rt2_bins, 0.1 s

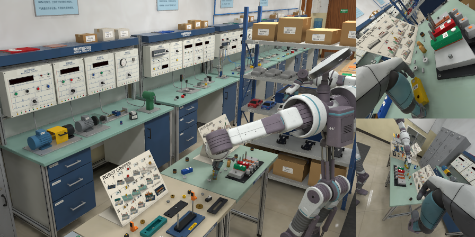R 598 -401 384, 0 0 -100, 17 99 0, 22, tips 24 29 133, 25 88 135, 9 54 92. L 525 375 35, 12 17 -98, -80 60 0, 67, tips 21 2 153, 21 -117 154, 9 -54 93. Base. Camera -1105 1653 1169, 81 -49 -34, -52 -86 0

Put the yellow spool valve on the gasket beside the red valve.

0 128 128 128 128 128 128 208 128 128 128 128 128 128 128 128 128 128 128 128 128 128 128 112 128 128 128 128 128 128 128 128 128 128 128 128
